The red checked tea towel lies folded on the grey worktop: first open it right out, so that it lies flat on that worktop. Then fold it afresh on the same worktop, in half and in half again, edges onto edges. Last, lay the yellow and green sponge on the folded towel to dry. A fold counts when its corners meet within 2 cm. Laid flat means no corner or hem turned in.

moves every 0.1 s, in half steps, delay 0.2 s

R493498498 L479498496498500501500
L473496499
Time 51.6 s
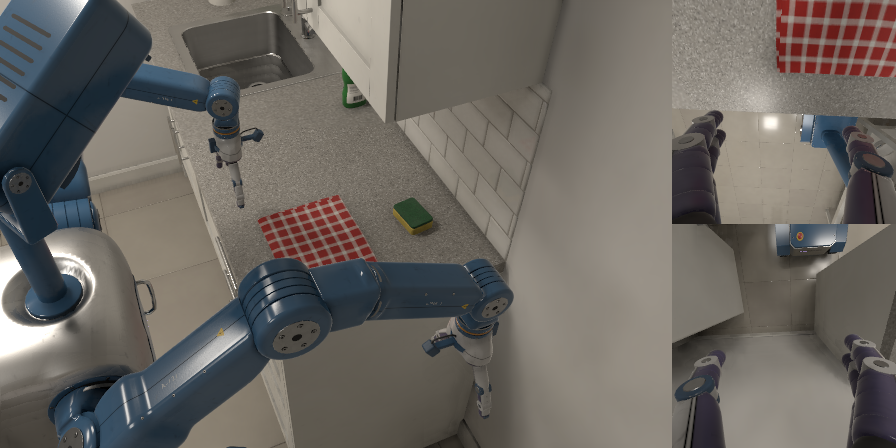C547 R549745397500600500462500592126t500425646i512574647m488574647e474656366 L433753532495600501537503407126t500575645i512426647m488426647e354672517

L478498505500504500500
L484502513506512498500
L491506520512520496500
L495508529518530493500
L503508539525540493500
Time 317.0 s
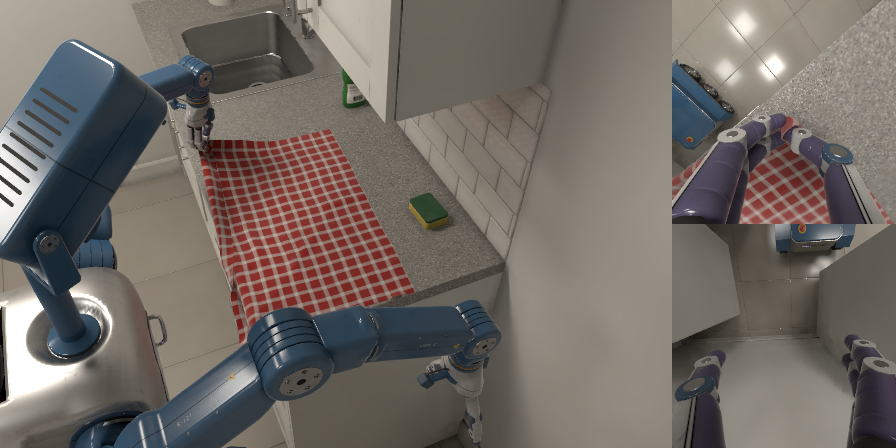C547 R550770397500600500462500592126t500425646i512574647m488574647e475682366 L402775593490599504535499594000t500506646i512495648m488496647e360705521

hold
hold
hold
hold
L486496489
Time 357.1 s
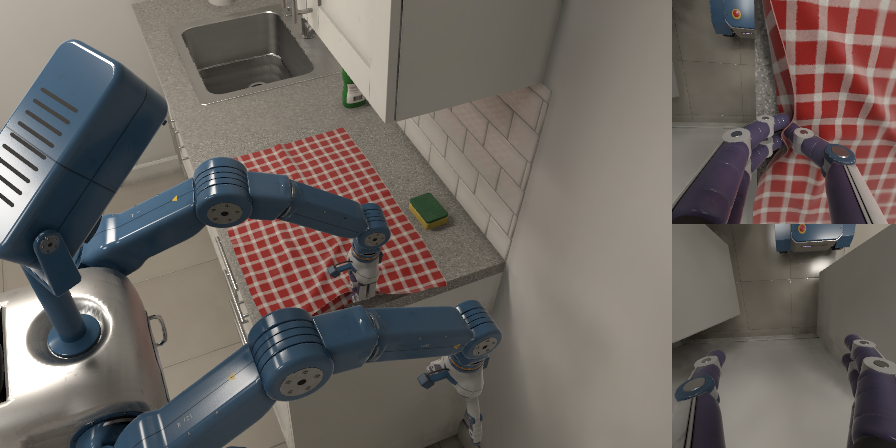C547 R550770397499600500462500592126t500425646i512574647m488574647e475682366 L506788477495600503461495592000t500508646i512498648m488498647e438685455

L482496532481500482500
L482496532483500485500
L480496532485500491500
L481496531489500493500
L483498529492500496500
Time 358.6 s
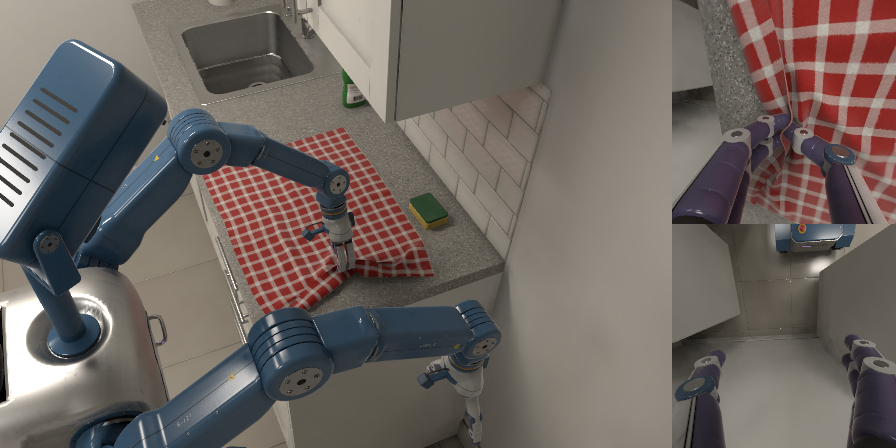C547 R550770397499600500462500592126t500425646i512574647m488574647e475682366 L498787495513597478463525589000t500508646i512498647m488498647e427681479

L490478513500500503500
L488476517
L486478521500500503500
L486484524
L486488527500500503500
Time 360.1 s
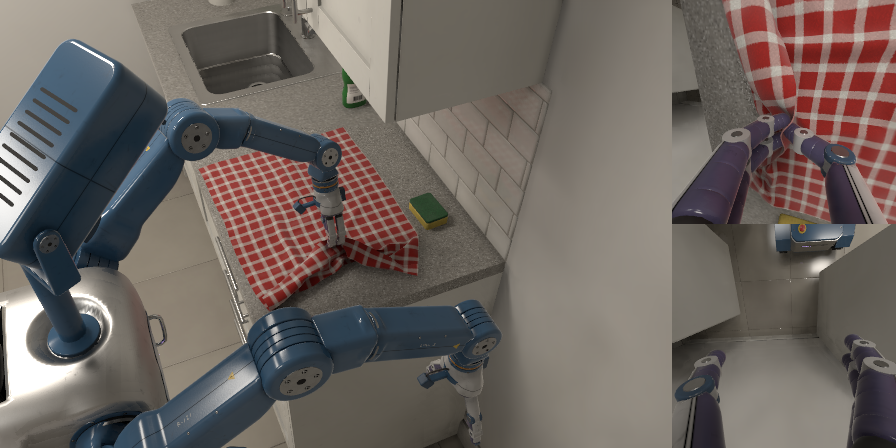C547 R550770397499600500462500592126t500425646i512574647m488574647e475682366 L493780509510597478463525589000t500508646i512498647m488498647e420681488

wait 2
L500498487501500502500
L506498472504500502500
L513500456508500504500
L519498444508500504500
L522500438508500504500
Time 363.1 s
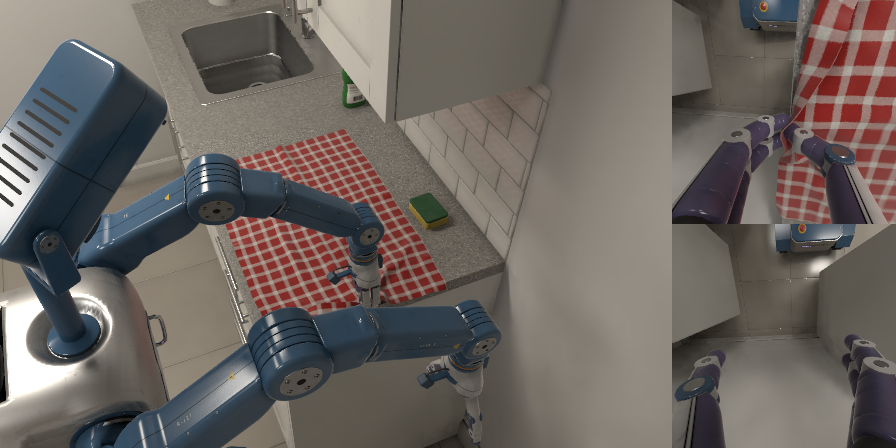C547 R550770397500600500462500592126t500425646i512574647m488574647e475682366 L510787467503600493461508592000t500508646i512498647m488498647e438684449

L489474509503494500500
L485460517504488499500
L483452524504486499500
L483448527505488496500
L483448527505490496500
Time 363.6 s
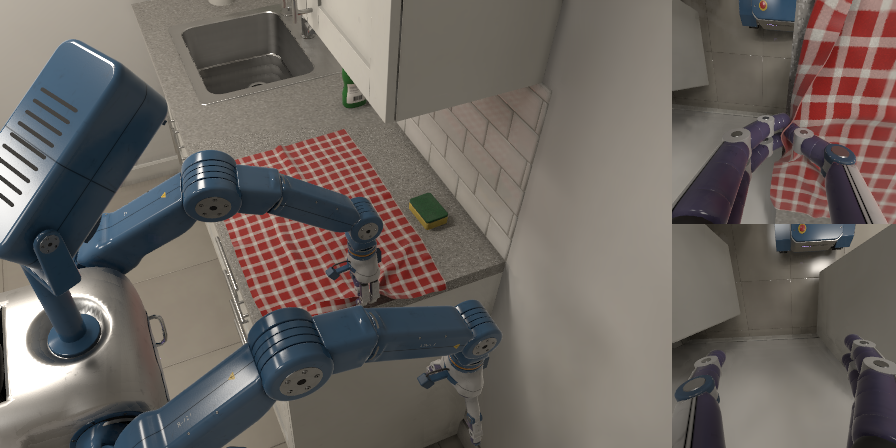C547 R550770397499600500462500592126t500425646i512574647m488574647e475682366 L509781470504600496456505590000t500508646i512498648m488498647e434679449

L481450528505490496500
L483448529505492496500
L481450531506494495500
L483452529506494495500
L483460524505496496500
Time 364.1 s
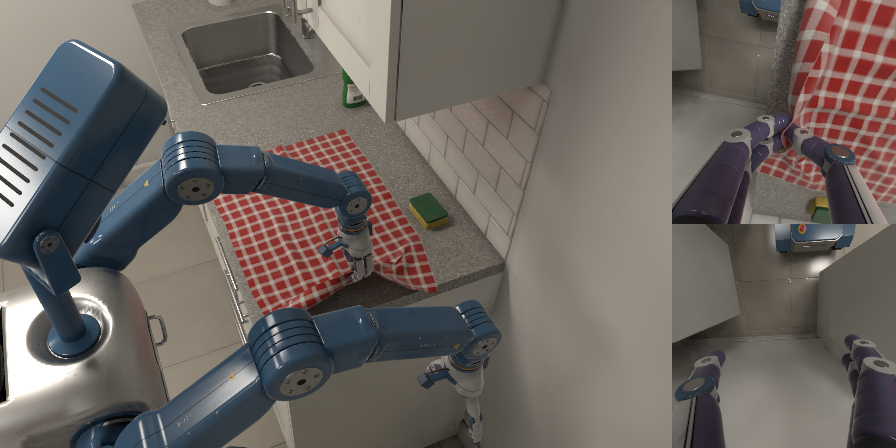C547 R550770397499600500462500592126t500425646i512574647m488574647e475682366 L505769478508600500448504585000t500508646i512498648m488498647e427671452

L487470516503498497500
L491482508
L496492501
hold
hold
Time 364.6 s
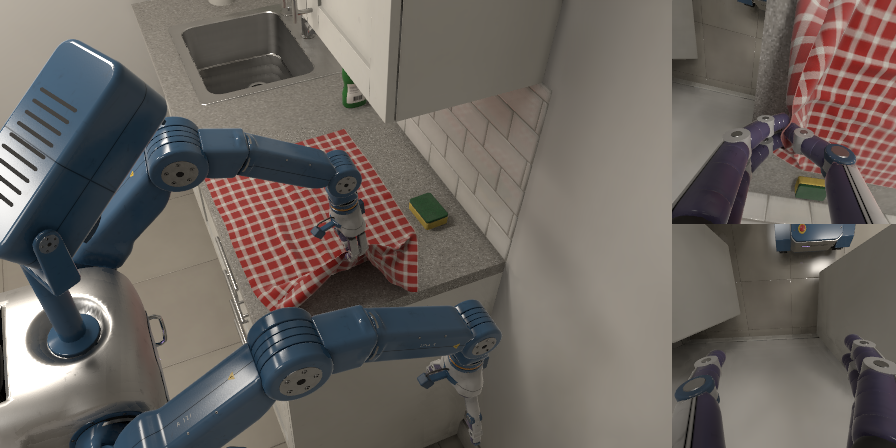C547 R550770397500600500462500592126t500425646i512574647m488574647e475682366 L503761483510599503446503584000t500508646i512498648m488498647e423668453

hold
hold
L493490503502500499500
L490482510502498499500
L487470518502496496500
L483462524501496494500
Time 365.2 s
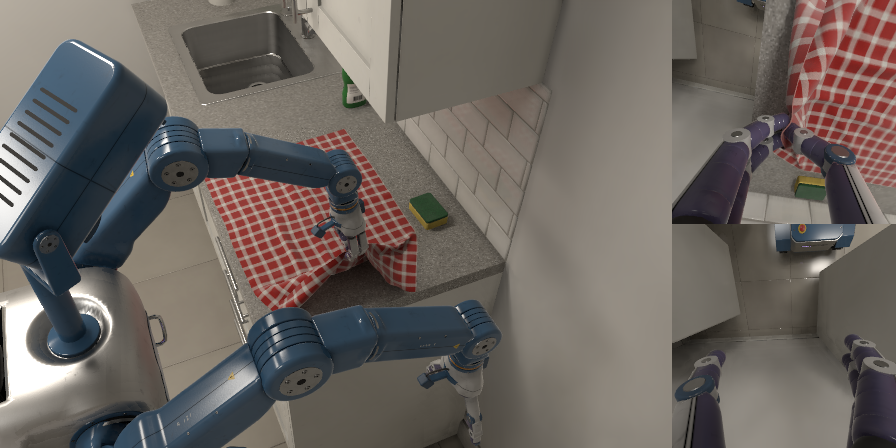C547 R550770397499600500462500592126t500425646i512574647m488574647e475682366 L503760484511599504446502584000t500508646i512498648m488498647e422667454

L480460529501496494500
L480460532502498496500
L481462531502498496500
L484462531502500496500
L482462532503500495500
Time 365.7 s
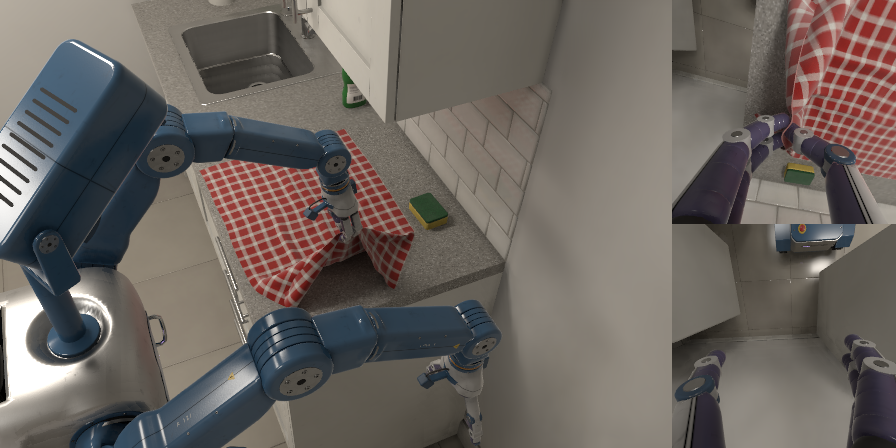C547 R550770397500600500462500592126t500425646i512574647m488574647e475682366 L499751492514599505444504583000t500508646i512498648m488498647e415663459

L481462534
L480464532502500496500
L481464531502500496500
L483470527
L486478521503498497500
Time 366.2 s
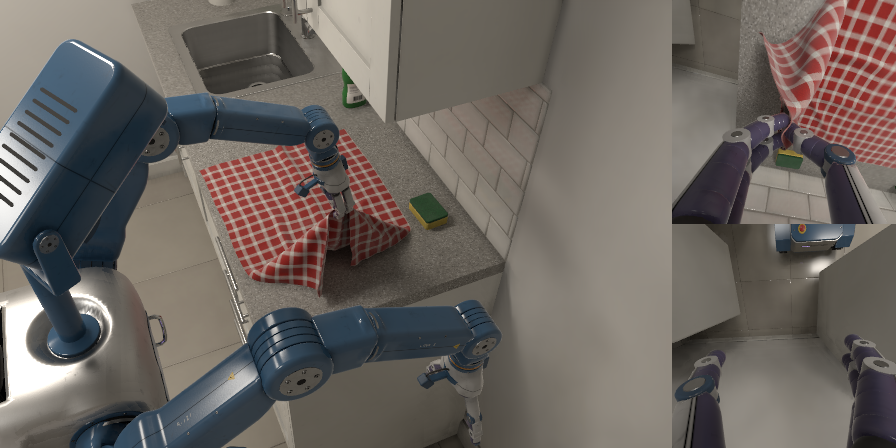C547 R550770397499600500462500592126t500425646i512574647m488574647e475682366 L496742500519598506444505583000t500508646i512498648m488498647e408660465

L490488510
hold
hold
hold
hold
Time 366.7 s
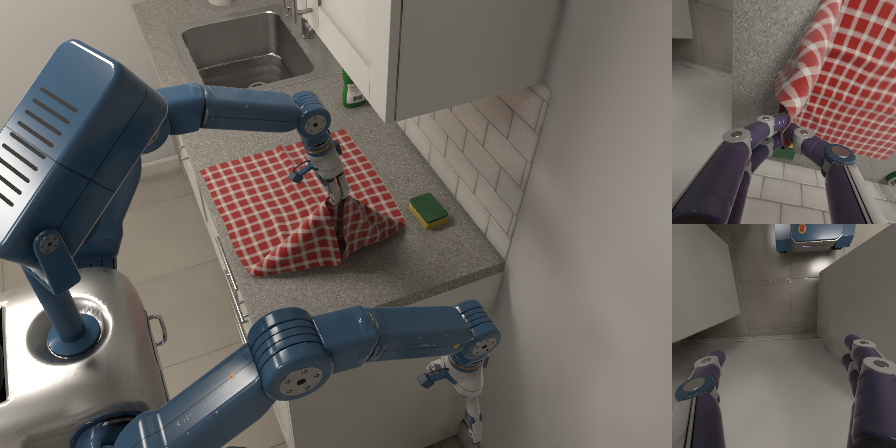C547 R550770397500600500462500592126t500425646i512574647m488574647e475682366 L494739504520598508443505582000t500508646i512498648m488498647e406659466

hold
hold
hold
hold
hold
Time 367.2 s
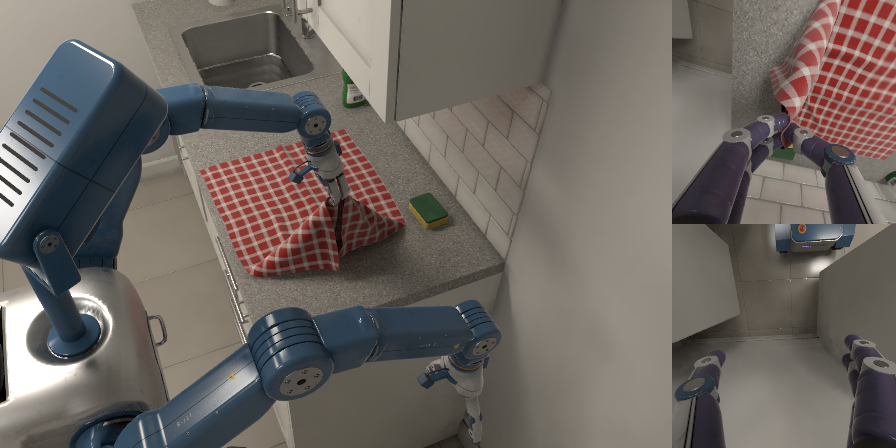C547 R550770397500600500462500592126t500425646i512574647m488574647e475682366 L494739504520598508443505582000t500508646i512498648m488498647e406659466

hold
hold
hold
hold
hold
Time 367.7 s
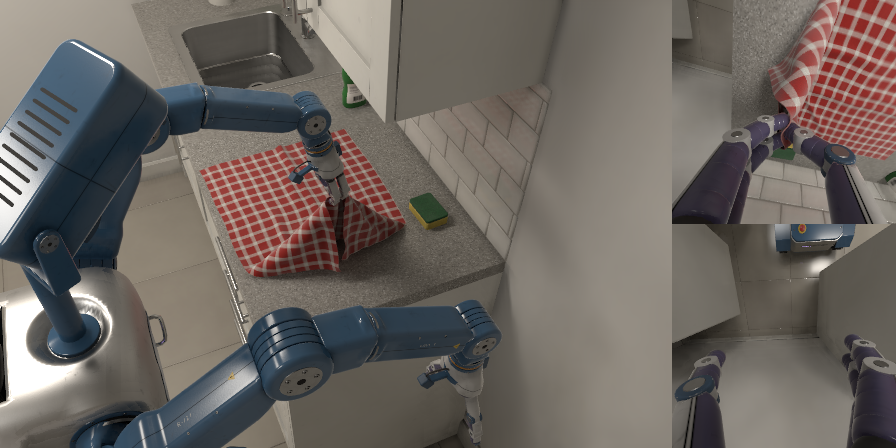C547 R550770397500600500462500592126t500425646i512574647m488574647e475682366 L494739504520598508443505582000t500508646i512498648m488498647e406659466

hold
hold
hold
hold
hold
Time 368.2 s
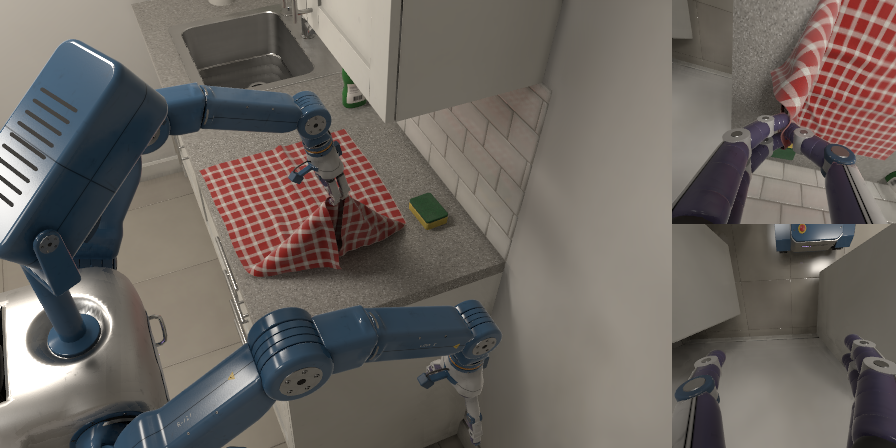C547 R550770397500600500462500592126t500425646i512574647m488574647e475682366 L494739504520598508443505582000t500508646i512498648m488498647e406659466

hold
hold
hold
hold
hold
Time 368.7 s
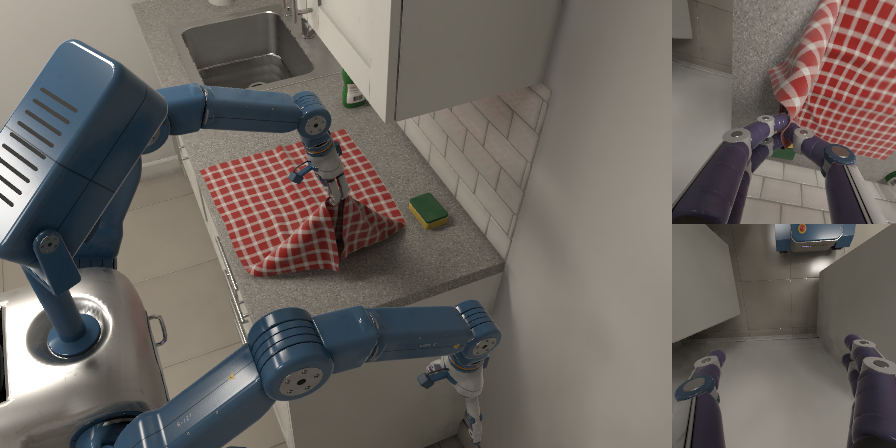C547 R550770397500600500462500592126t500425646i512574647m488574647e475682366 L494739504520598508443505582000t500508646i512498648m488498647e406659466

hold
hold
hold
hold
hold
hold
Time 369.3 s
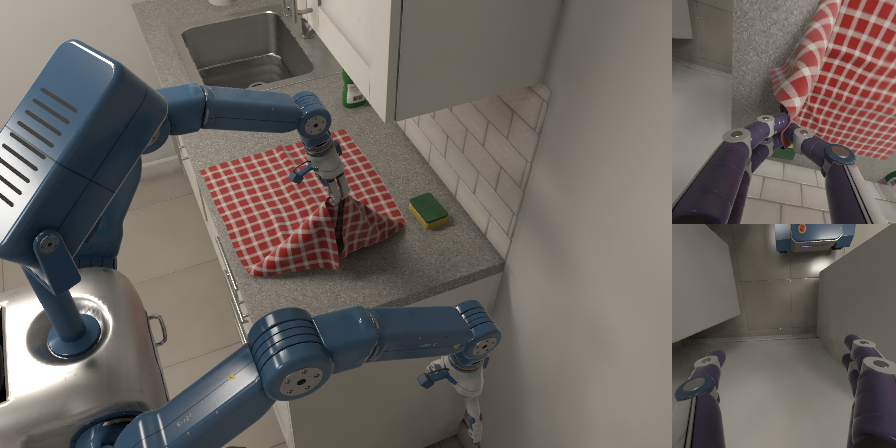C547 R550770397500600500462500592126t500425646i512574647m488574647e475682366 L494739504520598508443505582000t500508646i512498648m488498647e406659466

hold
hold
hold
hold
hold
hold
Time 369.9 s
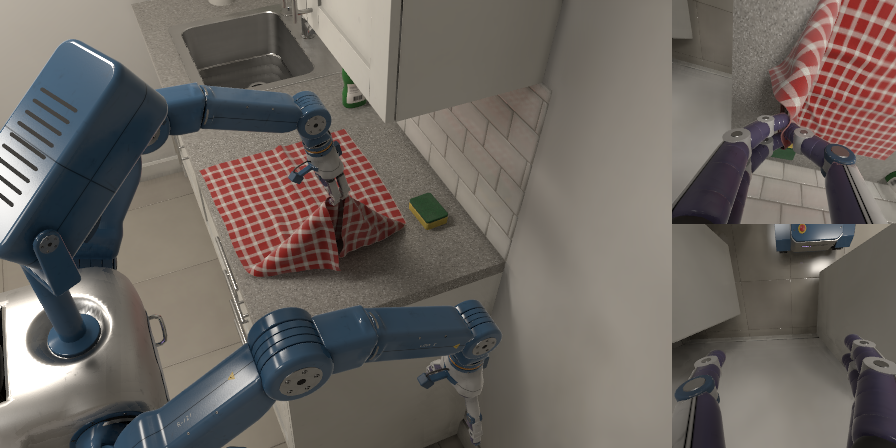C547 R550770397500600500462500592126t500425646i512574647m488574647e475682366 L494739504520598508443505582000t500508646i512498648m488498647e406659466

hold
hold
hold
hold
hold
hold
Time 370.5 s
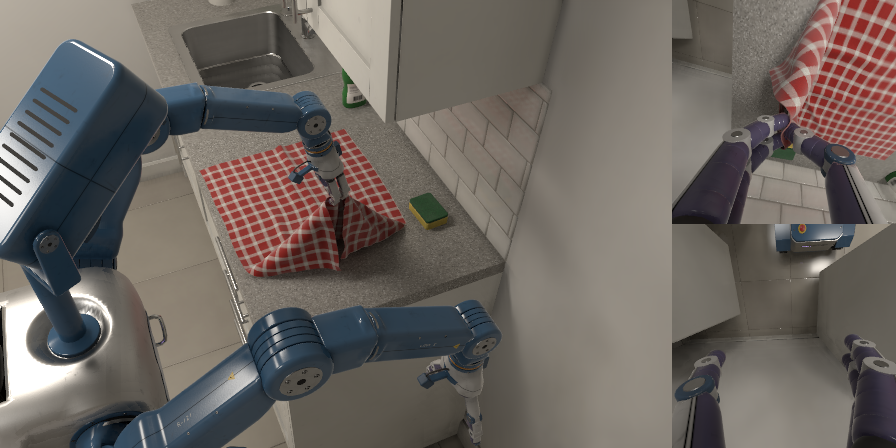C547 R550770397500600500462500592126t500425646i512574647m488574647e475682366 L494739504520598508443505582000t500508646i512498648m488498647e406659466

L490488510502502499500
L485478523
L477468539502504496500
L473462550503504495500
L470460555505506493500
L468464556
L470472555505504496500
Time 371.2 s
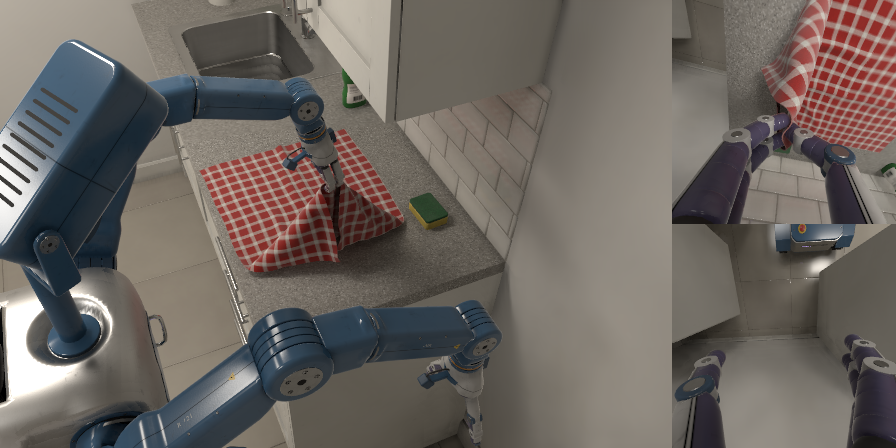C547 R550770397499600500462500592126t500425646i512574647m488574647e475682366 L491732513523597509446505584000t500508646i512498648m488498647e399658473

L471478557505504496500
L470488558503504497500
L467492560504504499500
L465496562507504499500
L465496562510502500500
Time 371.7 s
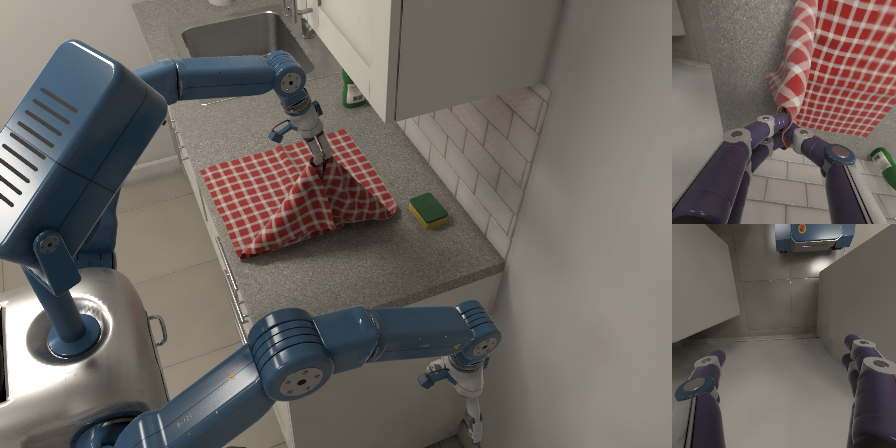C547 R550770397499600500462500592126t500425646i512574647m488574647e475682366 L484727527526596510450505587000t500508646i512498648m488498647e392661483

L467498560510502502500
L467498560510502502500
L465498562510502502500
L467498560511500504500
L467498560511500504500
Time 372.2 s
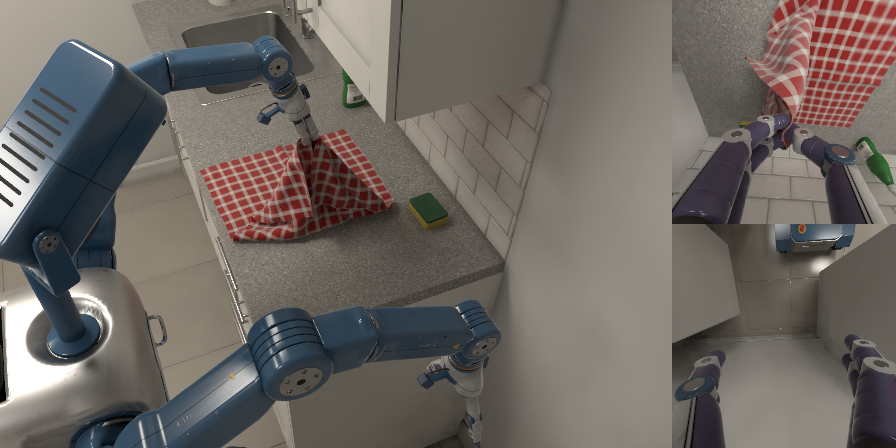C547 R550770397499600500462500592126t500425646i512574647m488574647e475682366 L477727544526595516453498588000t500508646i512498648m488498647e387665491

L465502559511500504500
L466508556511502504500
L466516556511502504500
L467524555509500505500
L466528553509500505500
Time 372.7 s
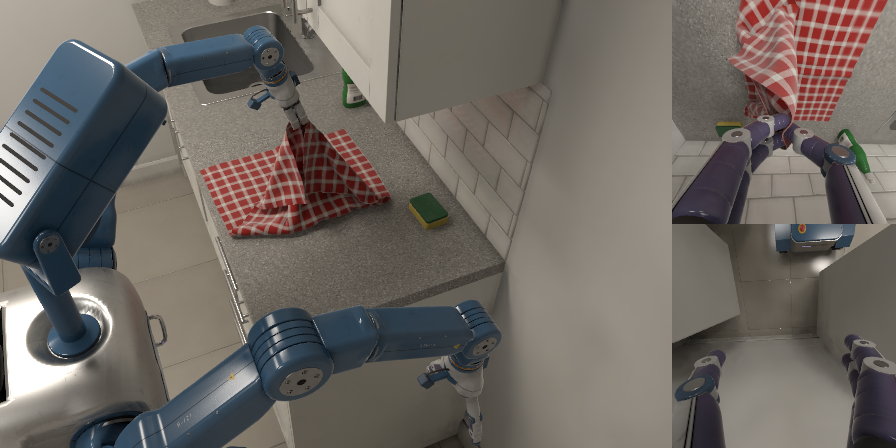C547 R550770397499600500462500592126t500425646i512574647m488574647e475682366 L470728560524594523455489589000t500507646i512498648m488498647e385669498

L467532552511500504500
L467534552511498504500
L468538549509498505500
L470536545508498504500
L470540542508498504500
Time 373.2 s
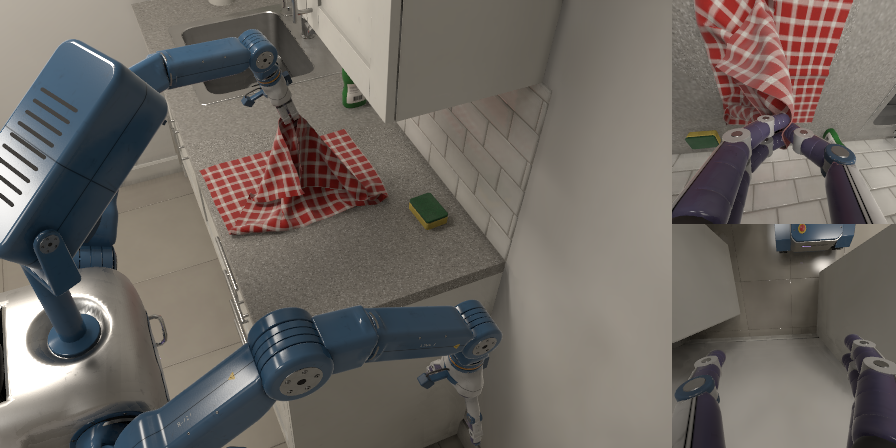C547 R550770397500600500462500592126t500425646i512574647m488574647e475682366 L464736574521593531456481588000t500507646i512498648m488498647e384675504

L470544542508496504500
L470546539508496504500
L470546537507498502500
L474540529507498502500
L479528519
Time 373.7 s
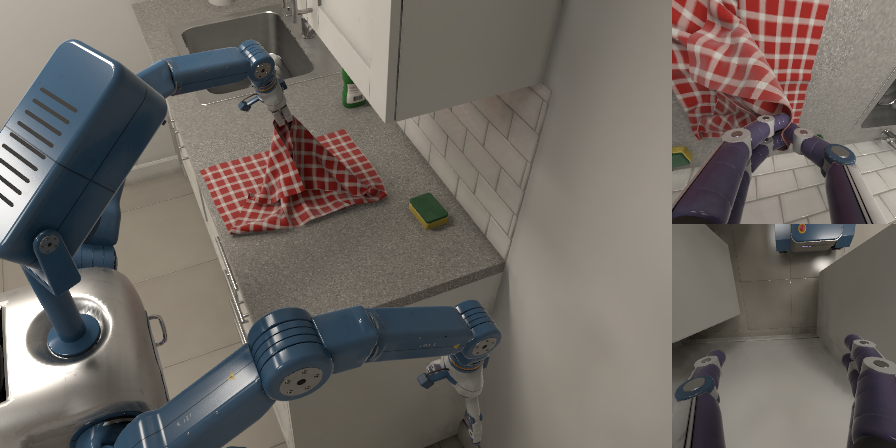C547 R550770397500600500462500592126t500425646i512574647m488574647e475682366 L459748586517591537456474586000t500507646i512498648m488498647e384682509

L485514507
hold
L488498494
hold
hold
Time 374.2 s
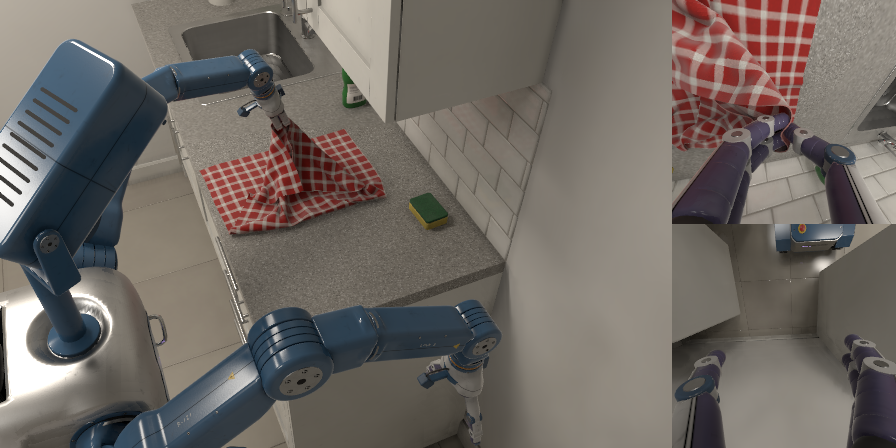C547 R550770397500600500462500592126t500425646i512574647m488574647e475682366 L457753590517591539456472585000t500507646i512498648m488498647e385684511

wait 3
L486506501
L482516509503500500500
L478528518506498501500
L476536524506498501500
L475540526506498501500
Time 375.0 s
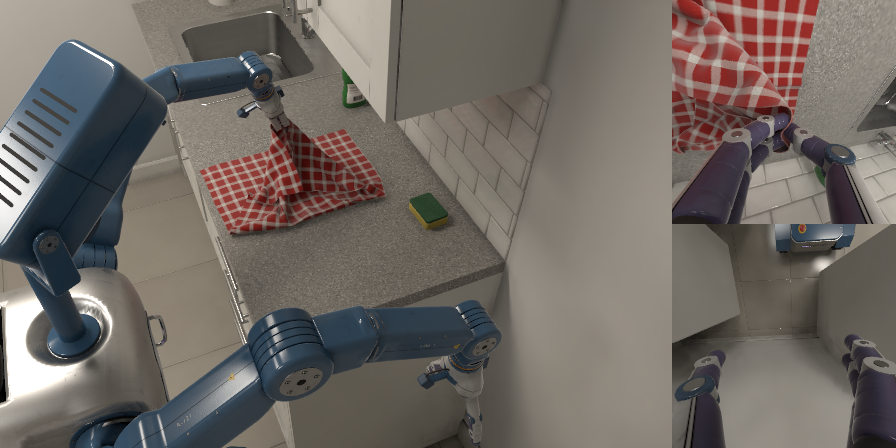C547 R550770397500600500462500592126t500425646i512574647m488574647e475682366 L456756593517590540456470584000t500507646i512498648m488498647e385686512

L475540523
L476540522504498502500
L478540520504498502500
L477542519
L475542517503500500500
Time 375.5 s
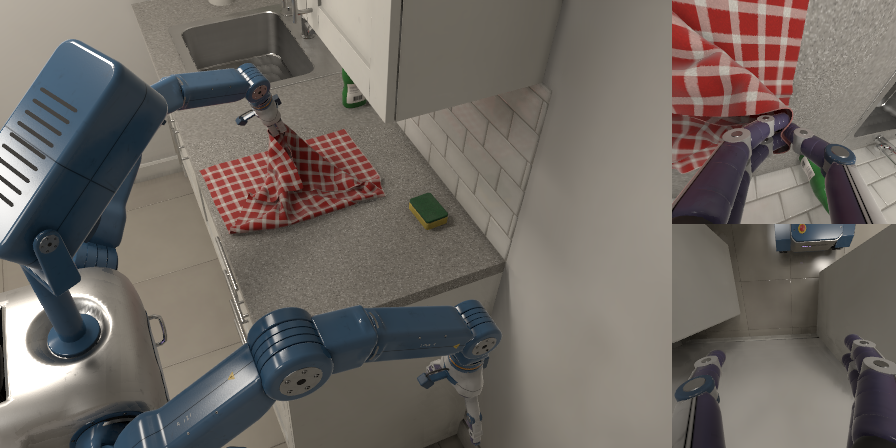C547 R550770397500600500462500592126t500425646i512574647m488574647e475682366 L453767601516589544455467583000t500507646i512498648m488498647e387693515

L475544517
L477544516503498500500
L477544513503498500500
L480542511
L482534507
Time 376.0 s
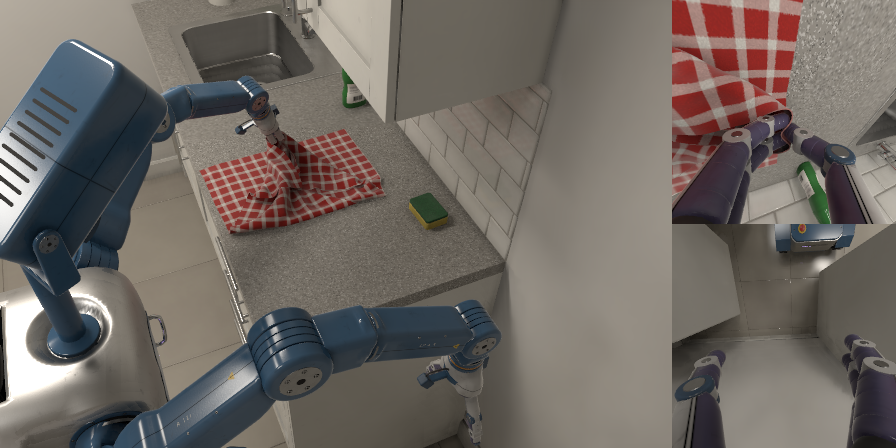C547 R550770397500600500462500592126t500425646i512574647m488574647e475682366 L450780607516588545455466583000t500507646i512498648m488498647e390701518

L484524500
L485510494
L487500493
hold
hold
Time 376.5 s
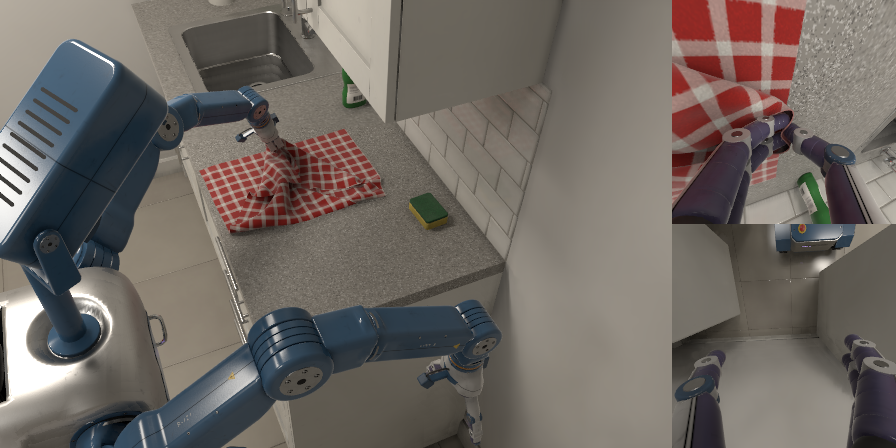C547 R550770397500600500462500592126t500425646i512574647m488574647e475682366 L449786609516588545455466583000t500507646i512498648m488498647e393705519

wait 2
L485496491t500486492i500511493m500510494
L485496494t500500497i500496497m500496498
Lt500516500i500485499m500480500
Lt500521500i500479499m500475500
L487496490t500522501i500478500m500478500
L487496490t500512500i500484500m500487500
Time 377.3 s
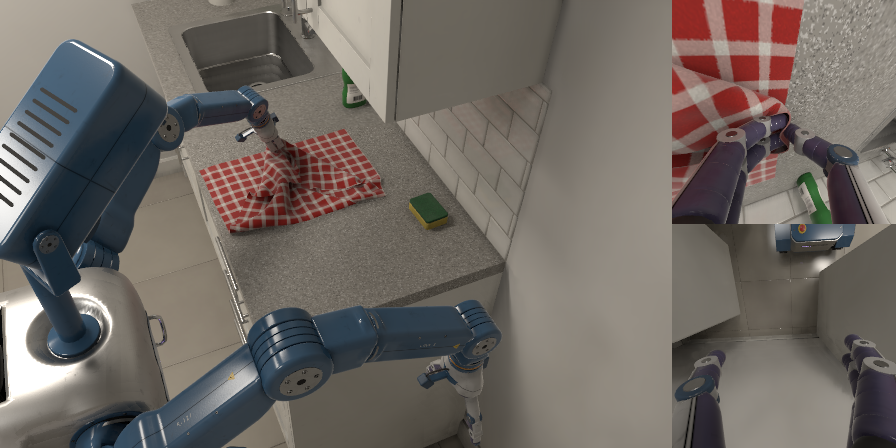C547 R550770397500600500462500592126t500425646i512574647m488574647e475682366 L449786610516588545455466583007t500514645i512491646m488489646e393705519

Lt500504500m500495500
hold
hold
hold
hold
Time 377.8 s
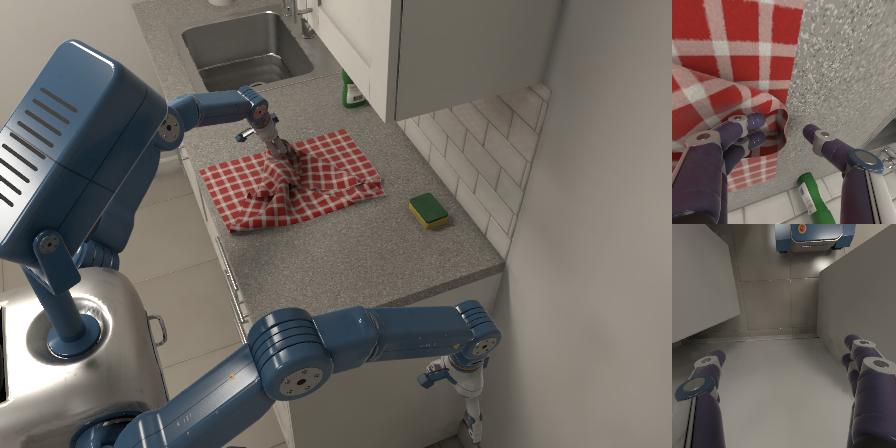C547 R550770397500600500462500592126t500425646i512574647m488574647e475682366 L449786610516588545455466583041t500529645i512472646m488472646e393705519

L487484490t500506500i500494500m500493500
L487472487t500510500i500490500m500490500
L487456484
L486448480
L488448476
L489450473498498501500
L490452469496498501500
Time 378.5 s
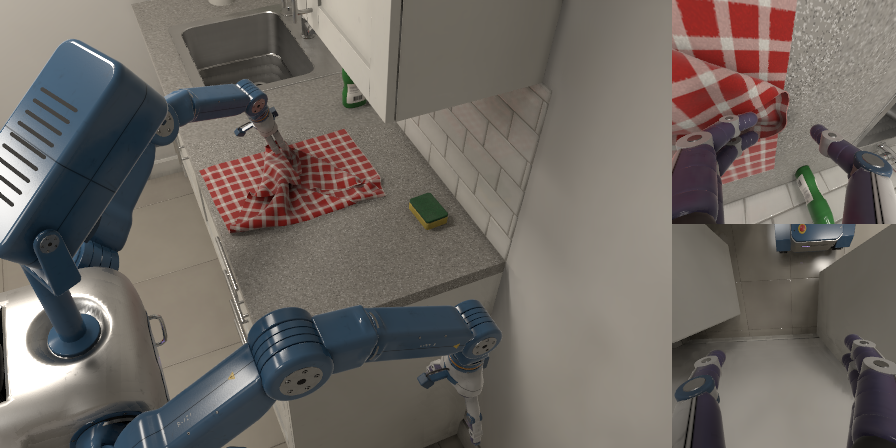C547 R550770397499600500462500592126t500425646i512574647m488574647e475682366 L450778608516588545455465583059t500539645i512462646m488463646e389699518

L491454466491496502500
L493456459487496500500
L495458455484496500500
L494460451484496500500
L494464448483496501500
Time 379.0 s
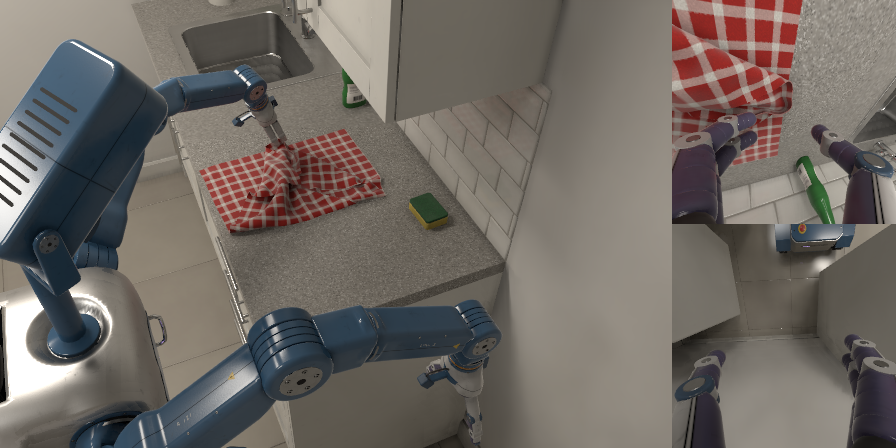C547 R550770397499600500462500592126t500425646i512574647m488574647e475682366 L451767601516590540454471584060t500539645i512462646m488462646e386693516

L492474455483496501500
L492482465486496501500
L491490479
hold
L488498494
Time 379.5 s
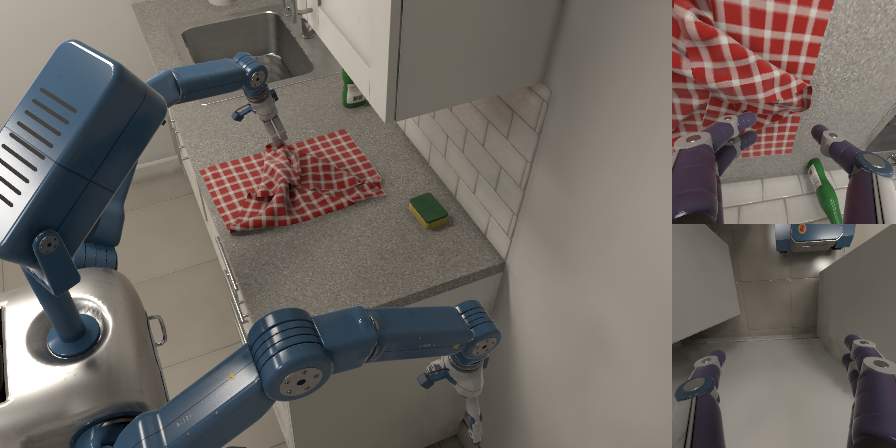C547 R550770397500600500462500592126t500425646i512574647m488574647e475682366 L452760591514595528452482586060t500539645i512462646m488462646e385689514

hold
L488498494499496498500
L490498490497486497500
L492498486495470494500
L495498481494452489500
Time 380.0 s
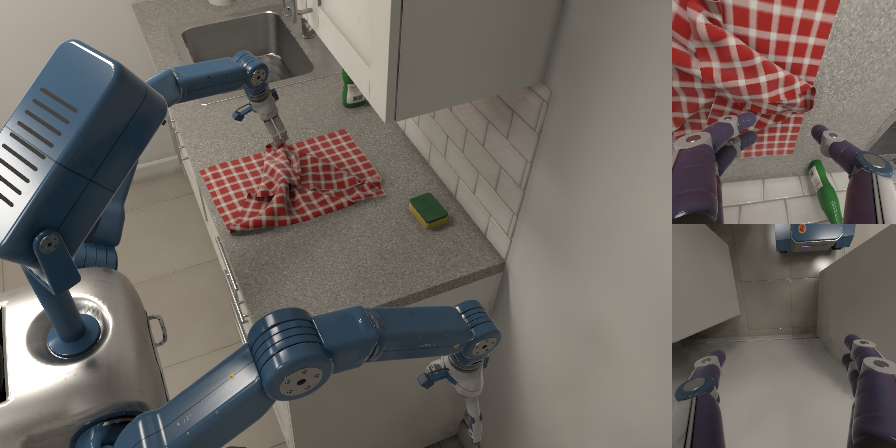C547 R550770397500600500462500592126t500425646i512574647m488574647e475682366 L452760590515595527449484584060t500539645i512462646m488462646e386689514

L497500477492438486500
L498500476490432485500
L500500477492430483500
L498502478492430483500
L497504477492430483500
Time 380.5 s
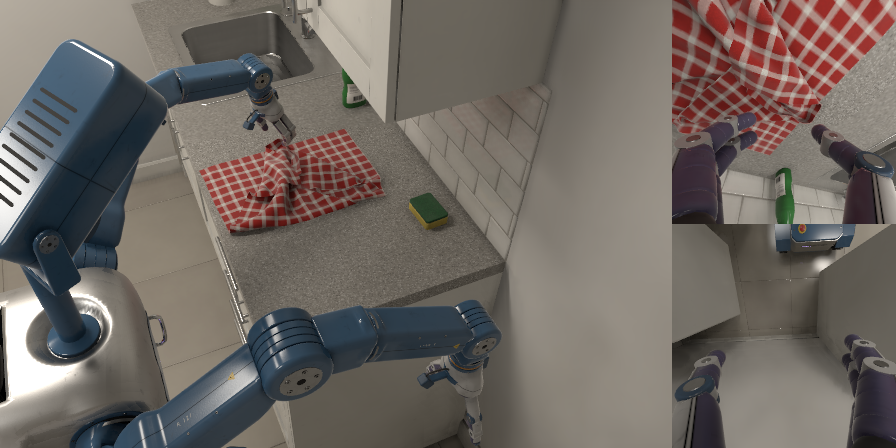C547 R550770397500600500462500592126t500425646i512574647m488574647e475682366 L455761587512595528413497549060t500539645i512462646m488462646e387687512

L498502478492430483500
L500502477492430483500
L498504478492432483500
L498504478493430485500
L499504480493430485500
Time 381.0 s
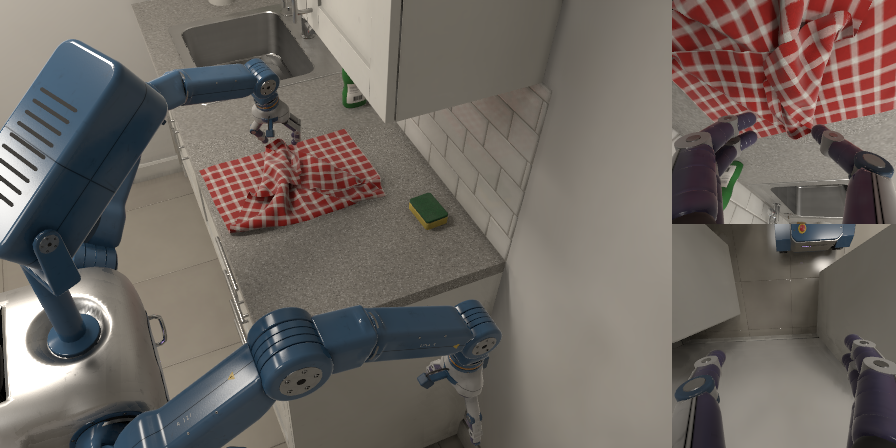C547 R550770397500600500462500592126t500425646i512574647m488574647e475682366 L457762582509596527401513490060t500539645i512462646m488462646e389686511

L500504477495428484500
L498506478495430484500
L499506480495430484500
L498508481495430484500
L501510482496430485500
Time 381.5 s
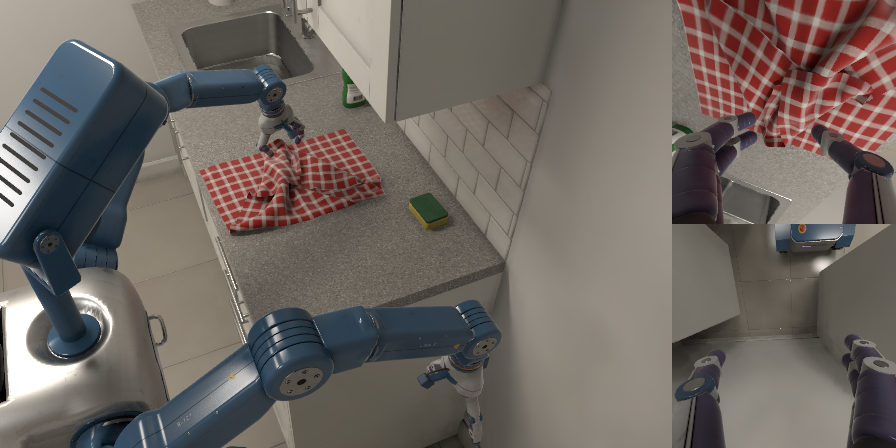C547 R550770397500600500462500592126t500425646i512574647m488574647e475682366 L459764578506596527428523434060t500539645i512462646m488462646e392685509

L501512482497430484500
L501512482497430484500
L498512481497430484500
L498514481497430484500
L499516483497428484500
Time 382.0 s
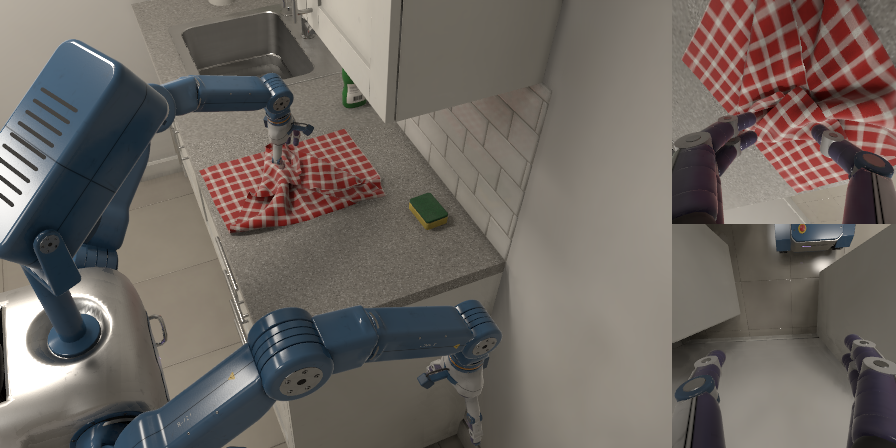C547 R550770397500600500462500592126t500425646i512574647m488574647e475682366 L461767574503596527482527405060t500539645i512462646m488462646e395684508

L500514484499432486500
L499512486498444488500
L496508488501458492500
L492504493501476494500
hold
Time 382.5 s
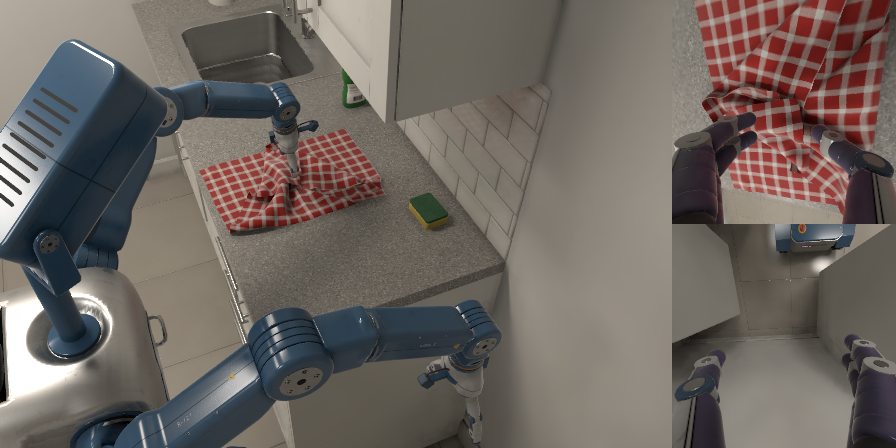C547 R550770397499600500462500592126t500425646i512574647m488574647e475682366 L463771570500596526535525410060t500539645i512462646m488462646e399685507

hold
L490496498
hold
hold
L490496498
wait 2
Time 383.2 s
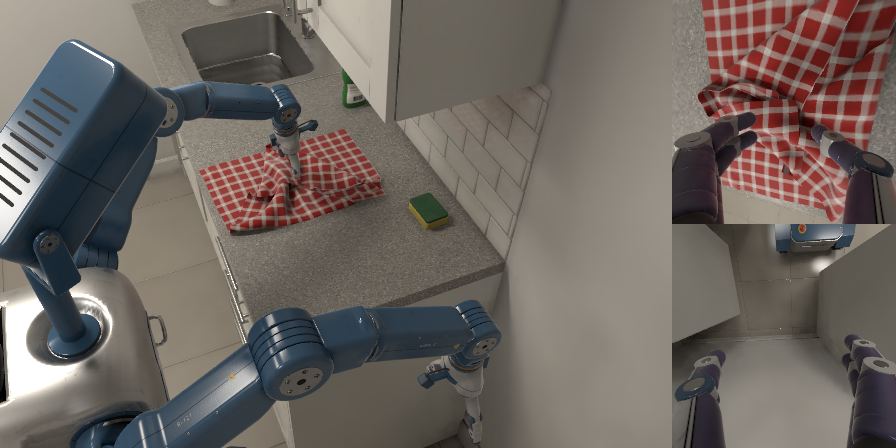C547 R550770397500600500462500592126t500425646i512574647m488574647e475682366 L464771570500596526539524411060t500539645i512462646m488462646e399685507

hold
L493500495504498505500t500495500i500505500m500505500
L495506494509498508500
L499514493514498511500t500495500
L499522493518498513500t500495500i500504500m500505500
L498526494518496513500t500495500i500505500m500505500
L495530497518496513500t500499500i500501500m500500501
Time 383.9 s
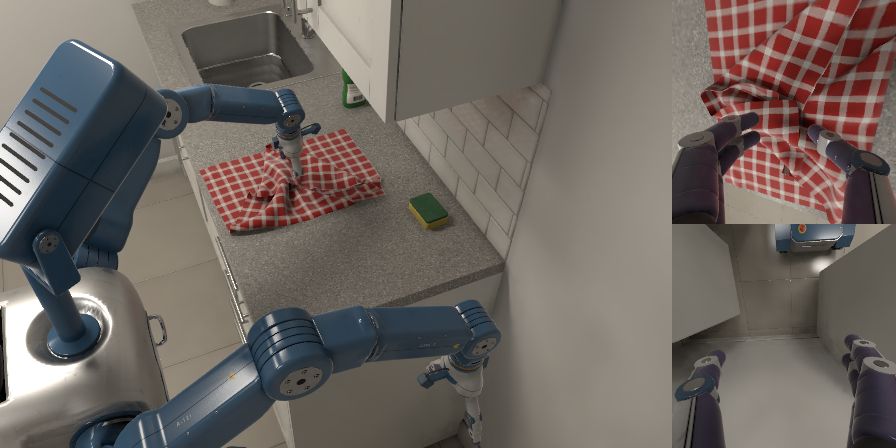C547 R550770397500600500462500592126t500425646i512574647m488574647e475682366 L465773570495594533538532413051t500534645i512466646m488467646e404685504

L493532498517498512500t500495499i500503500m500503500
L492536499516498510500t500499500m500501500
L490532500513498507500t500495499i500503500m500504499
L490522500509500505500t500501501i500500501m500501500
Li500501500
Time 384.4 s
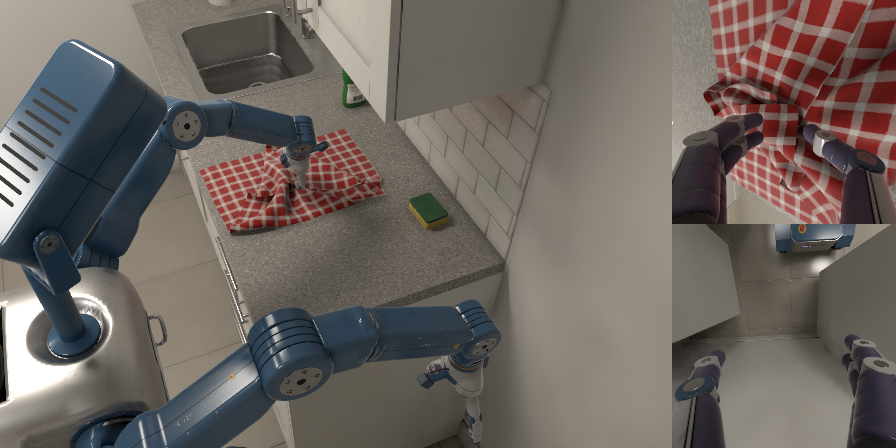C547 R550770397500600500462500592126t500425646i512574647m488574647e475682366 L465782570485587546535549420042t500530645i512470646m488470647e412689502

L490500498
hold
hold
L485498504
L479500509
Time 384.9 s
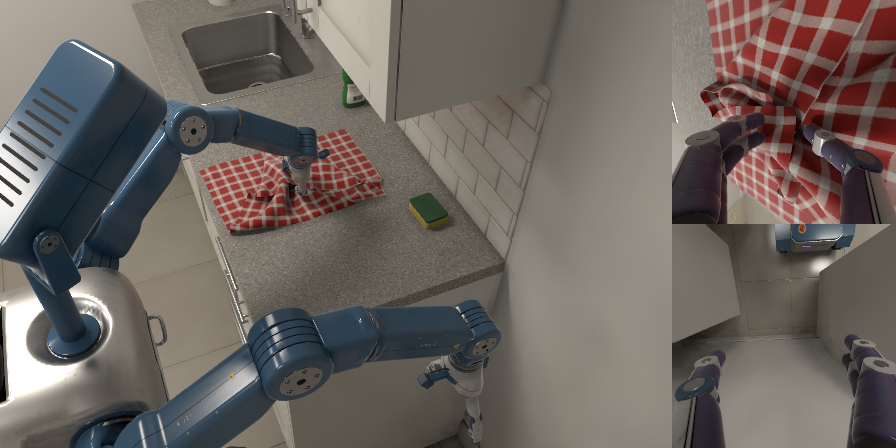C547 R550770397500600500462500592126t500425646i512574647m488574647e475682366 L465784570484586549534551421042t500530646i512471646m488471647e413690501

L476500512
L479498512
L480494511501498502500
L485490510
L489486509
